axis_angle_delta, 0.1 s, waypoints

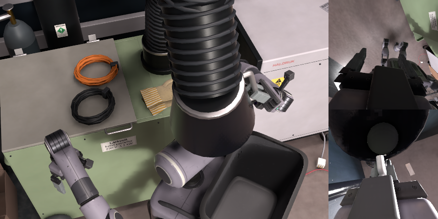R -65 -132 1482, 32 64 70, -84 54 -10, 21. L 379 250 1182, 0 0 -100, 0 -100 0, 94. Camera -262 692 2416, 33 -53 -78, -87 -50 -2

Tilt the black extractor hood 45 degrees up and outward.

right position: -2.7 1.2 0.8; rotation: 0.59 0.73 0.35 2.9; gripper: 0.0
left position: -0.3 0.1 0.0; rotation: -0.44 -0.90 -0.01 0.2
